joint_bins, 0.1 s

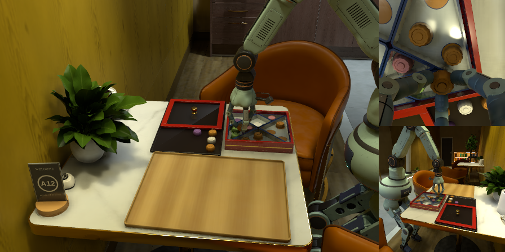R joints -1 25 116 0 28 -52, 411 7 823, 1 0 -100, 60 80 0, 25, tips 0 -20 147, 18 10 147, -18 10 147. Torso joints 230. Base. Camera 216 1231 1538, 26 -82 -50, -96 -29 -2

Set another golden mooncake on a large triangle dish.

131 122 142 130 119 115 18 128 128 128 128 128 128 128 128 128 128 128 128 128
